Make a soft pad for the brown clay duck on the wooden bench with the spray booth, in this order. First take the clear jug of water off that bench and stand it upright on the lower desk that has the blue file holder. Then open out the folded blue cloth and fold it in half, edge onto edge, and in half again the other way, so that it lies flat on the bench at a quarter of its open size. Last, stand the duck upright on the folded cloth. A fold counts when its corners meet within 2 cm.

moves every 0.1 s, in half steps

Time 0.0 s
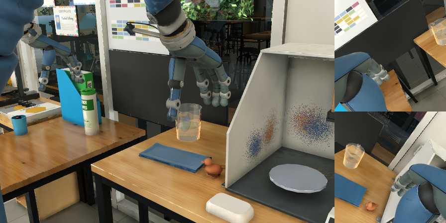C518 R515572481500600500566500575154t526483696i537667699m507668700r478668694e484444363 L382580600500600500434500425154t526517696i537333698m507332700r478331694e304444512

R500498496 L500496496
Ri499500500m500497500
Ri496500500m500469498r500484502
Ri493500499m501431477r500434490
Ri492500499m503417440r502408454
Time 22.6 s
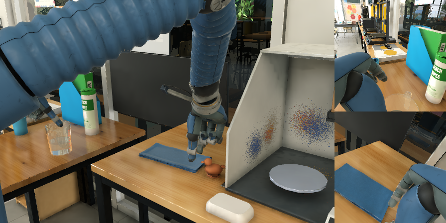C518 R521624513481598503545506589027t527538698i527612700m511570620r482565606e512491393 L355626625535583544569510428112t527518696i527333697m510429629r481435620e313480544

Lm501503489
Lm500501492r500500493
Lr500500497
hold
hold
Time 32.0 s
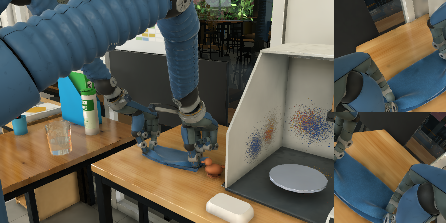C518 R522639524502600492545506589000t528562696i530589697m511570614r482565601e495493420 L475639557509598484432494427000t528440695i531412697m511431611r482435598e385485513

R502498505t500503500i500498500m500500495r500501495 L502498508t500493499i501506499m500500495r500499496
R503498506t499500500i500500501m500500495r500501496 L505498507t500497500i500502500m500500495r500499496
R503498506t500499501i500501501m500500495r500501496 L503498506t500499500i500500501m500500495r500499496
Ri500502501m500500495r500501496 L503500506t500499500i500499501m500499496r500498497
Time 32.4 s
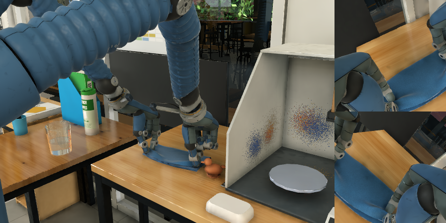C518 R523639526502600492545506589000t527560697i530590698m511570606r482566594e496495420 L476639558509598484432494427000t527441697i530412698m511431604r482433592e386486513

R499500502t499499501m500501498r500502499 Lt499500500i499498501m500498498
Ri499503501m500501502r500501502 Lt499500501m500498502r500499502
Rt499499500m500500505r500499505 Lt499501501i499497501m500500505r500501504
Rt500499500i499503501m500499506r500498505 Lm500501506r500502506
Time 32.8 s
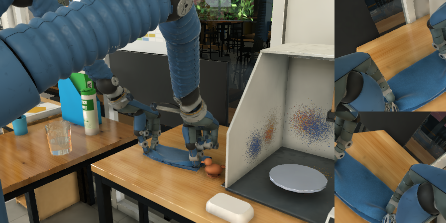C518 R523639526502600492545506589000t527558697i530590699m511570609r482566596e496495421 L477639559509598484432494427000t527443698i530411699m511430606r482433594e386487513

Rm500499505r500499505 Lm500501506r500502506
Rm500500504r500499504 Lm500500506r500501505
Rt500502500i500501501m500500504r500499504 Lt500498499i500500501m500500505r500501504
Rt501510497i501493498m500500501r500500501 Lt501489497i501508498m500500502r500500501
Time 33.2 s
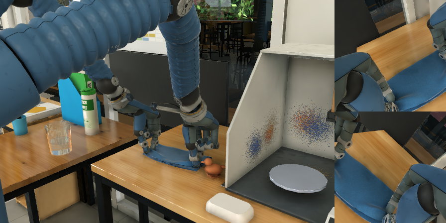C518 R523639526502600492545506589000t527559697i530590699m511570614r482565602e496495421 L477639559509598484432494427000t527442697i530412699m511430613r482435601e386487513

Rt502520494i503484494m500500497r500501497 Lt502479493i503517493m500500497r500499498
Rt502525491i504477491m500500495r500500495 Lt502473490i504524490m500500495r500499495
R496498495m500500495r500501496 L495498497m500500495
R496492498t502524491m500500495r500501496 L496492500t502475491m500500495r500499496
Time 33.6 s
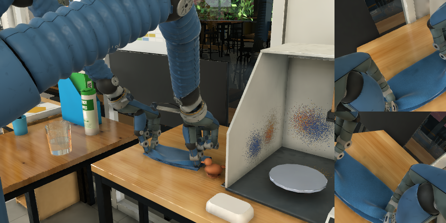C518 R523639526502600492545506589000t527562697i530588698m511570609r482566597e496495421 L477639559509598484432494427000t527440697i530413699m511430608r482434596e386486513

R500484500i504477491m500500495r500501496 L499484502m500500495r500499496
R502472505t502525491m500500495r500501496 L502472505m500499496r500499496
R503460506m500501496r500501496 L504460509m500499497r500499497
R502458508r500502497 L504458509m500498497r499498498
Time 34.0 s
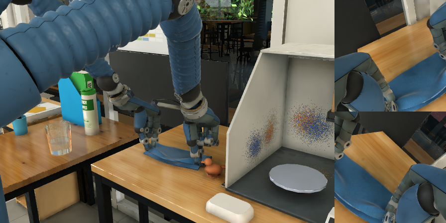C518 R524636527502600492545506589000t527562697i530588699m511570603r482567592e496494420 L477637559509598484432494427000t527439697i530413699m511429603r482432592e386485512

R502462505m500502498 L504462509
R500476504 Lr500499499
Lt502475491
R497494501
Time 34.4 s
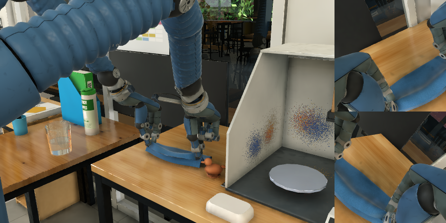C518 R524632528502600492545506589000t527562697i530588699m511572601r482569590e497493418 L478632561508598484432494427000t527439697i530413699m511427601r481431590e386483510

hold
hold
L496494498
hold
hold
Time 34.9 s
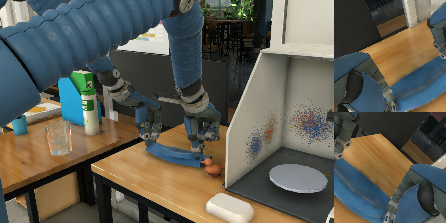C518 R524632528502600492545506589000t527562697i530588699m511572601r482569590e497493418 L478632561509598484432494427000t527439697i530413699m511427601r481431590e386482510

R495496497
R493494496 L498496499
hold
hold
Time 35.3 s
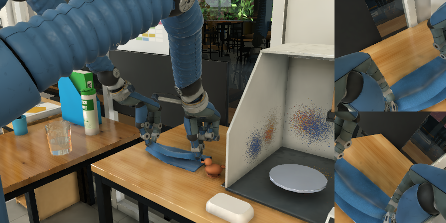C518 R524631528502600492545506589000t527562697i530588699m511572601r482569590e497492418 L478632561509598484432494427000t527439697i530413699m511427601r481431590e386482510

hold
hold
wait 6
L491502491
L485506482
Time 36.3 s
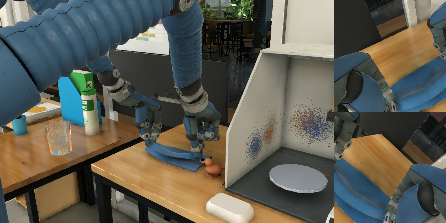C518 R524631528502600492545506589000t527562697i530588699m511572601r482569590e497492418 L478632560509598484432494427000t527439697i530413699m511427601r481431590e386482510

L481510476t501486495i502512495m500500503r500502503
L481510476t500506499i499492499m500502511r500504510
L485508482t499521501i497478501m499501511r500501511
Lt499524502i497476502m499501512r500501509
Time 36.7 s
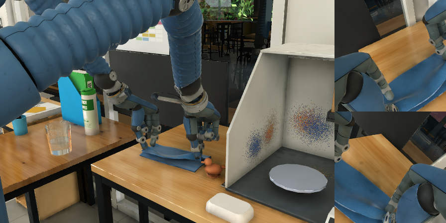C518 R524631528502600492545506589000t527562697i530588699m511572601r482569590e497492418 L475634557509598484432495427013t527452697i528398699m511429612r481433601e385481510

L494500494t500516501m500501508r500501507
Lt500505500i499495500r500502505
Lm500500502
hold
L496492495
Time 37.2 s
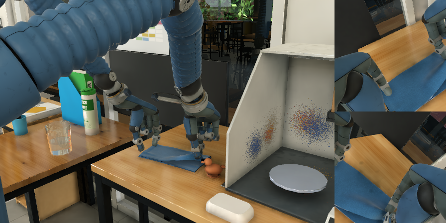C518 R524631528502600492545506589000t527562697i530588699m511572601r482569590e497492418 L475634557509598484432494427027t527462698i527388700m511430619r481436607e384481511

L491486491
L487478486
L485474482
L486478483
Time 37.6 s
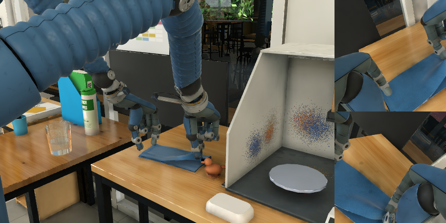C518 R524631528502600492545506589000t527562697i530588699m511572601r482569590e497492418 L474632555509598484432494427027t527462698i527388700m511430619r481436607e383479510

L492482489
L494490494
hold
hold
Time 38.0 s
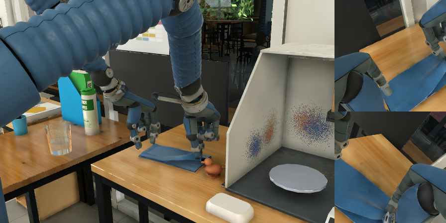C518 R524631528502600492545506589000t527562697i530588699m511572601r482569590e497492418 L473630554509598484432494427027t527462698i527388700m511430619r481436607e383477509

hold
hold
L497508494500498500500
L497520489500494500500
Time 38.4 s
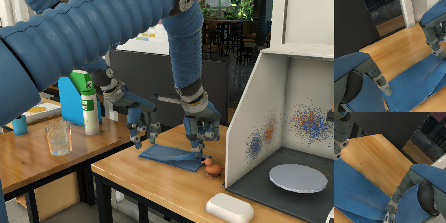C518 R524631528502600492545506589000t527562697i530588699m511572601r482569590e497492418 L473631554509598484432494426027t527462698i527388700m511430619r481436607e383477509

L496534486499494502500
L495540488499494502500
L496536491
L496528495
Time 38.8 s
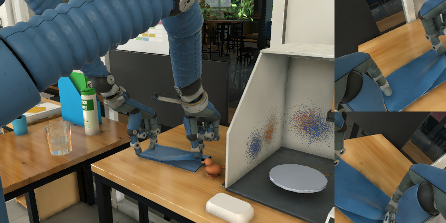C518 R524631528502600492545506589000t527562697i530588699m511572601r482569590e497492418 L473637552508598484435493425027t527462698i527388700m511430619r481436607e386480508

L496516498
hold
Li500501500
L496500498
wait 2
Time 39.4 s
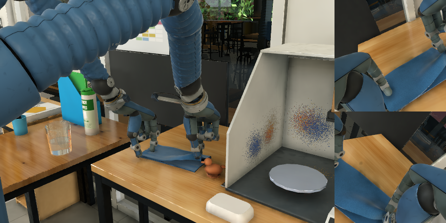C518 R524631528502600492545506589000t527562697i530588699m511572601r482569590e497492418 L473638552509598484435493424027t527462698i527388700m511430619r481436607e387482509

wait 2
L498500499t500495500i500505500
L501500503t500489500i501511500
L502500505t500489500i501512500
L502500508t500495500i500502500
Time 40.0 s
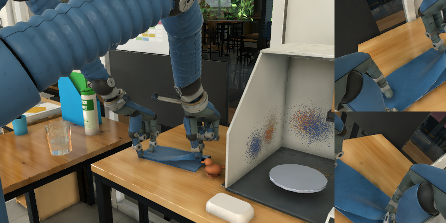C518 R524631528502600492545506589000t527562697i530588699m511572601r482569590e497492418 L473639553508598484435493424013t527453698i528398700m511430619r481436607e387482509

L502500508t500492498i501510498m500500498r500500498
L504498509t501481495i503520494m500501495r500500495
L503498511t502474492i504526491m500501495
L504498509m500500495r500500495
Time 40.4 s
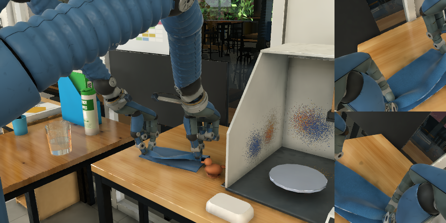C518 R524631528502600492545506589000t527562697i530588699m511572601r482569590e497492418 L474639554508598484435493425000t528439695i531412696m511431615r481435602e387483509

L501498510t501486496i502513496m500500495r500500495
L502496508t501489497i502511497m500500495r500499495
L502496508501500498500t501491498i502509498m500500495r500499496
L503496506t500494499i501506499m500500495r500499496
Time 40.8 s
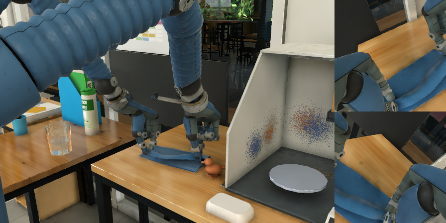C518 R524631528502600492545506589000t527562697i530588699m511572601r482569590e497492418 L475639555508598484435493425000t528439695i531412697m511430609r481435596e388484509

L502498505t500497500i500503500m500500495r500499496
Lt499499500i499501500m500500495r500499496
Lt499500500i499500500m500499497r500498497
Lt500501501i500499501m500498499r500498499
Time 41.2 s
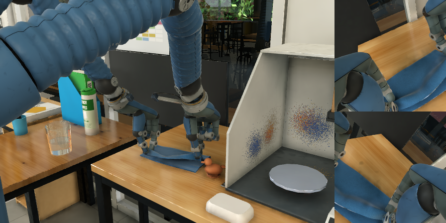C518 R524631528502600492545506589000t527562697i530588699m511572601r482569590e497492418 L476639556509598484435493425000t527441696i530412698m511430603r481433591e388485509

Lt500501501i500498501m500499502r500500502
Lt500501501m500500505r500501505
Lm500501507r500502506
Lt500498499i500501500m500501507r500501506
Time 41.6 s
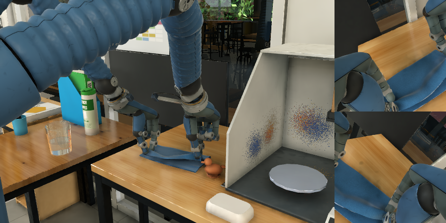C518 R524631528502600492545506589000t527562697i530588699m511572601r482569590e497492418 L476639556509598484435493425000t527442698i530410699m511429608r481433596e387485510

Lt501489497i501509498m500501504r500501503
Lt502480493i503518493m500500499r500500499
Lt502475491i504524490m500500495r500499496
L496496498t502475491i504524490r500499496
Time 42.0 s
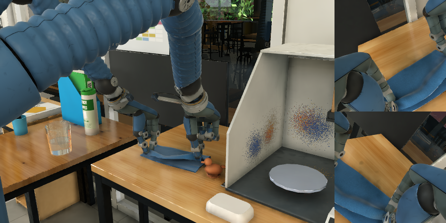C518 R524631528502600492545506589000t527562697i530588699m511572601r482569590e497492418 L476639556509598484435493425000t527439697i530413699m511430609r481434596e387485510

L497490501m500500495r500499496
L501482503m500499496r500499496
L503470506t502475491m500499496r500499497
L504460509m500499497r500499498
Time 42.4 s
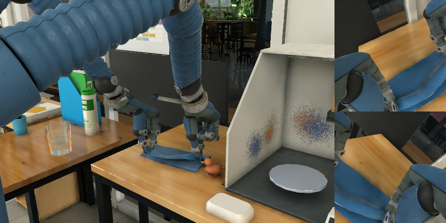C518 R524631528502600492545506589000t527562697i530588699m511572601r482569590e497492418 L476638556509598484435493425000t527439697i530413699m511429604r481432592e387484509

L504458509r500499499
L502464508
L502474505
hold
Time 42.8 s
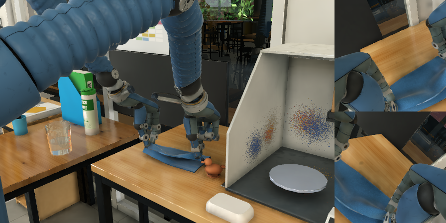C518 R524631528502600492545506589000t527562697i530588699m511572601r482569590e497492418 L477632558509598484435493425000t527439697i530413699m511428601r481431590e387481507

hold
hold
hold
L491502491
L486508483
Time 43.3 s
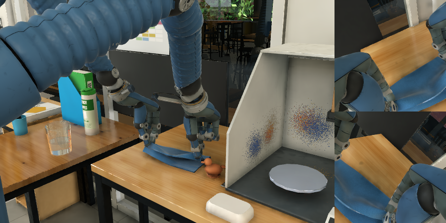C518 R524631528502600492545506589000t527562697i530588699m511572601r482569590e497492418 L477632558509598484435493425000t527439697i530413699m511428601r481431590e387480507

L483514477t501486494i502513494m500500503r500501503
L483514477t500505499i499494499m500500507r500502508
L486510483t499519501i497481501m500504513r500504514
Lt499521502i497478502m499501513
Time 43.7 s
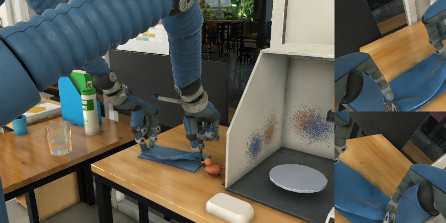C518 R524631528502600492545506589000t527562697i530588699m511572601r482569590e497492418 L475634555509598484435494425009t527451697i529400699m511431613r481435602e386480507

Lr500501507
Lt500505500i499495500m500500504
Lm500500502
L498496499
L496492495
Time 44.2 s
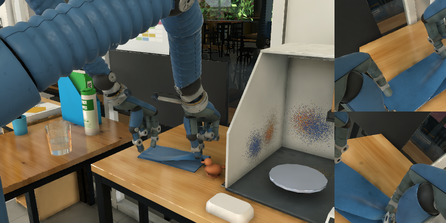C518 R524631528502600492545506589000t527562697i530588699m511572601r482569590e497492418 L474634555509598484435493425023t526459697i527391700m511430619r481435606e386480508

L493486492
L488478484
L487472482
L486476483
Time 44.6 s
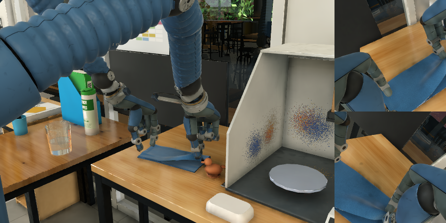C518 R524631528502600492545506589000t527562697i530588699m511572601r482569590e497492418 L473632553509598484435494424023t526459697i527391700m511430619r481435606e385478506

L491484488
hold
L496494498
hold
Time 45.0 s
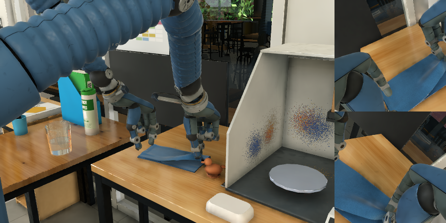C518 R524631528502600492545506589000t527562697i530588699m511572601r482569590e497492418 L473630552509598484435494425023t526459697i527391700m511430619r481435606e385476505

Ri504476490
R495496497 L496496498
hold
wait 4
L498498499
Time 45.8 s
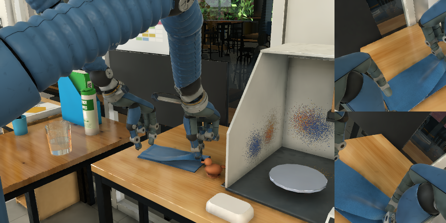C518 R524631528502600492545506589000t527562697i530588699m511572601r482569590e497492418 L473630552509598484435493425023t526459697i527391700m511430619r481435606e385476505

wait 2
L496508495500498500500
L493520492500496500500
L492534489
L493540492500496500500
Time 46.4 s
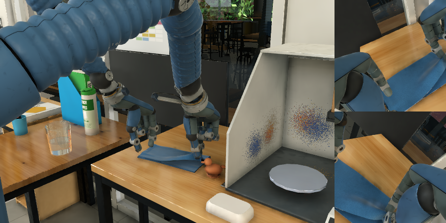C518 R524631528502600492545506589000t527562697i530588699m511572601r482569590e497492418 L472633551509598484436493424023t526459697i527391700m511430619r481435606e386477505

L496538495
L496530498
L496516498
L496506498
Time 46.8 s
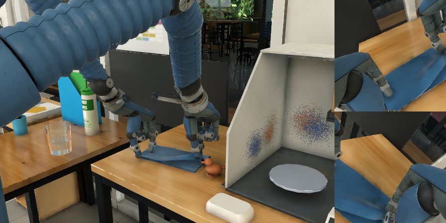C518 R524631528502600492545506589000t527562697i530588699m511572601r482569590e497492418 L472638550509598484436493423023t526459697i528391699m511430619r481435606e387481507

hold
hold
Li500500501
hold
hold
L496502498
L496504498
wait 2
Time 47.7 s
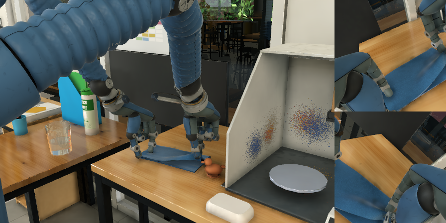C518 R524631528502600492545506589000t527562697i530588699m511572601r482569590e497492418 L472639551509598484437494423023t526460697i528392700m511430619r481435606e387481507

L498502499t500493501i500506500
L499504502t500489501
L501504503t500490500i501507500
L500504504i501507500
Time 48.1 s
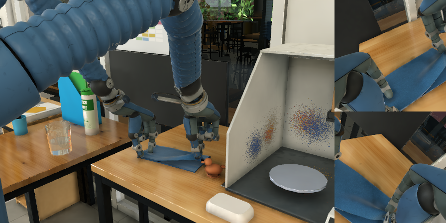C518 R524631528502600492545506589000t527562697i530588699m511572601r482569590e497492418 L473639551509598484437494423011t526450698i528397700m511430619r481435606e387482507

L502504505t500495498i501508498
L502504505t501486496i502516495m500500496r500500496
L502502508t502481495i503519494m500501495r500500495
L502500508t501487496i502512496m500501495r500500495
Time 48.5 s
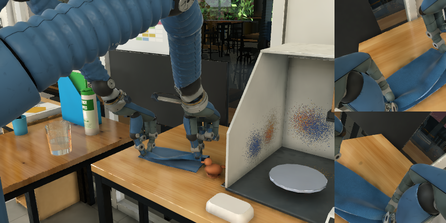C518 R524631528502600492545506589000t527562697i530588699m511572601r482569590e497492418 L473639552509598484436493423000t527439695i530411697m511430616r481435603e388483507

L502498508t501493498i501506498m500500495r500500495
L502498508t500496499i500503499m500500495r500499495
L502498508t500498500i500501500m500500495r500499496
L502498508t500500501i500499501m500500495r500499496
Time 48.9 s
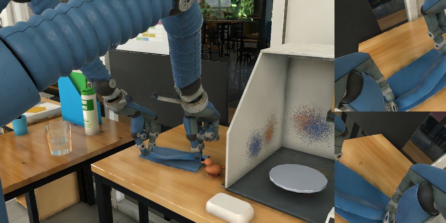C518 R524631528502600492545506589000t527562697i530588699m511572601r482569590e497492418 L474639554509598484436493423000t527440696i530411697m511430609r481434597e388483508

L500498504t500502501i500498501m500500495r500499496
Li499497502m500499496r500499497
Lt499502500m500499499r500499500
Li499497501m500500503r500500503
